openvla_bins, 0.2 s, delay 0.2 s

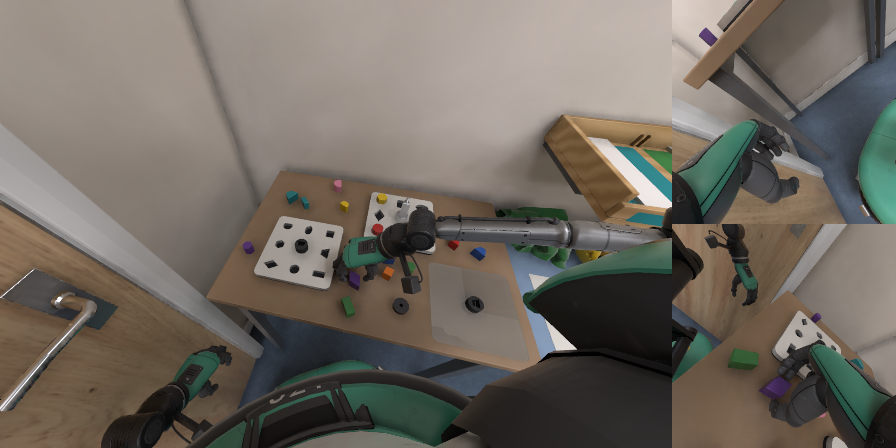R 49 132 562, -1 63 78, -99 -11 7, 39, tips 15 20 124, 24 73 125, 6 74 125, -10 40 66, -22 39 59. L -303 392 585, -3 63 78, -21 76 -62, 40, tips 15 -19 125, 21 -74 125, 4 -74 125, -12 -75 122, -27 -77 109. Base. Camera 1352, 2 -63 -78

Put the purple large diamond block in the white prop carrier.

128 128 128 128 128 128 71 128 125 129 128 126 129 128 126 129 128 128 130 128 128 128 128 128 128 128 128 128 107 128 128 128 128 128 128 128 128 128 128 128 128 128 128 128 128 128 128
